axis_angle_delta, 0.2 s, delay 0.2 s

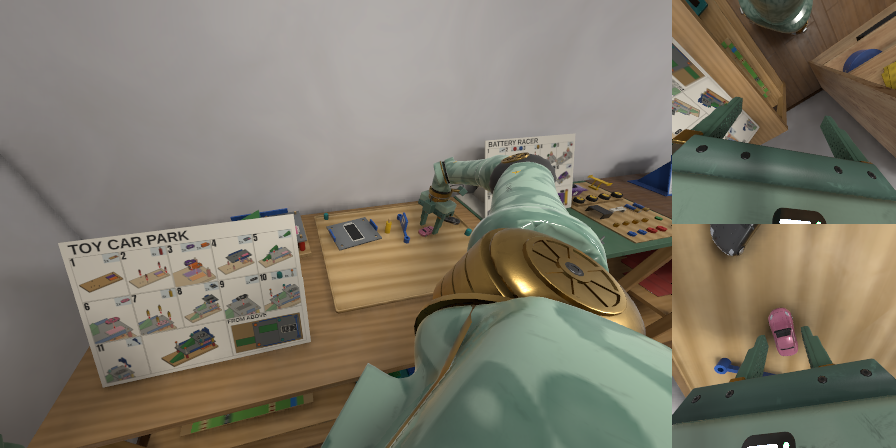R 239 -772 35, -1 1 -100, -90 44 1, 47. L 386 138 263, -1 -1 -100, -1 100 -1, 110. Base. Head -54 39. Camera 142 -70 543, 46 -63 -62, -81 -59 0

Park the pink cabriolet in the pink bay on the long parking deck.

right position: 0.0 0.0 -1.2; rotation: -0.79 -0.60 0.11 0.1
left position: 0.0 0.0 0.0
base: 0.0 0.0 0.0
